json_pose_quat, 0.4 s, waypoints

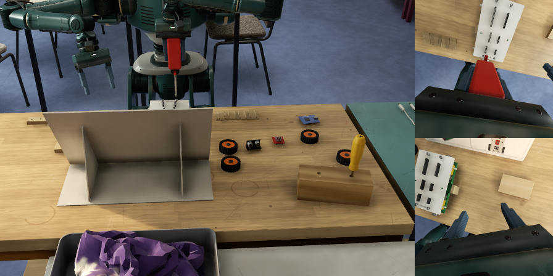R 397 -209 148, 36 21 -91, 49 -87 -1, 74. L 344 34 232, 0 0 -100, 3 -100 0, 42. Base. Camera 1806 93 844, -84 3 -54, 3 100 0
{"right": {"position": [0.397, -0.209, 0.148], "rotation": [0.058, -0.944, -0.248, -0.209], "gripper": 0.074}, "left": {"position": [0.344, 0.034, 0.232], "rotation": [0.002, 1.000, 0.013, -0.001], "gripper": 0.042}, "base": [0.000, 0.000, 0.000]}

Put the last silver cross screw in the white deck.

{"left": {"position": [0.342, 0.036, 0.228], "gripper": 0.032}}
